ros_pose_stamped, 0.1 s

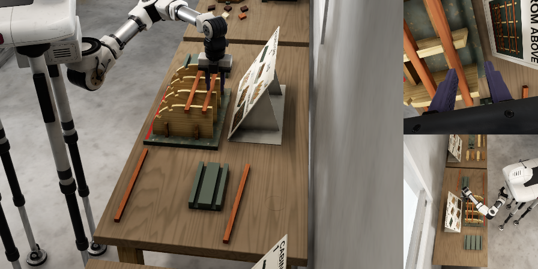R 676 -113 189, -1 1 -100, 93 -37 -1, 38. Base. Camera 371 -1663 1125, 13 80 -58, 98 -18 -3
pose: {position: {x: 0.6759, y: -0.1128, z: 0.1894}, orientation: {x: -0.827, y: -0.563, z: 0.002, w: 0.005}}
gripper: {position: 0.0378}
base: {forward: 0.0000, left: 0.0000, turn_left: 0.000}

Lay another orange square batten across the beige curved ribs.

pose: {position: {x: 0.6826, y: -0.1694, z: 0.1824}, orientation: {x: -0.831, y: -0.556, z: -0.001, w: 0.001}}
